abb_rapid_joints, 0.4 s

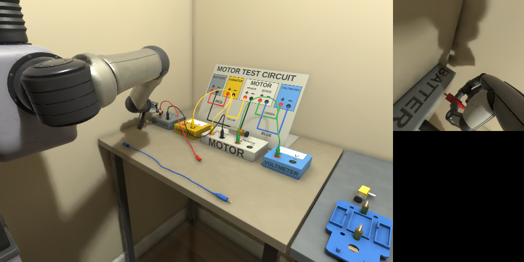R joints 98 -13 47 74 16 49 -130, 598 194 64, 88 -26 -40, 28 96 -1, 2, tips 15 27 90, 15 46 92, 6 38 53, -8 36 47. Torso joints 733. Base. Camera -87 -581 404, 71 58 -39, 64 -77 1
MoveAbsJ [98.0,-13.2,47.2,74.3,16.2,49.1,-130.1], vmax, fine, tool0;
g_MoveTo 2.1;
Set_thumb [15.3,27.4,90.2];
Set_index [15.5,46.3,92.0];
Set_middle [5.7,38.0,52.8];
Set_ring [-8.2,35.8,46.5];
Set_torso [733.4];
Set_base [0.0,0.0,0.0];

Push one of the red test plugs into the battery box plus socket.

MoveAbsJ [96.2,-13.9,46.3,72.9,15.0,49.0,-129.2], vmax, fine, tool0;
g_MoveTo 0.0;
Set_thumb [17.3,46.4,79.2];
Set_index [19.5,28.3,78.0];
Set_middle [5.7,38.1,52.7];
Set_ring [-8.2,35.4,46.9];
Set_base [0.0,0.1,0.0];
